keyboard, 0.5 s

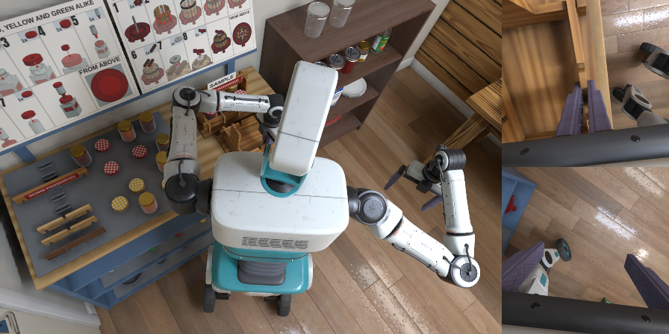R 620 1046 476, 0 100 0, 84 0 -54, 128. L 152 1164 735, 0 100 0, 54 0 -84, 8. Base. Camera 2054, 7 88 48, 100 -8 0

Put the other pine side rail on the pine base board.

L> f9 x8
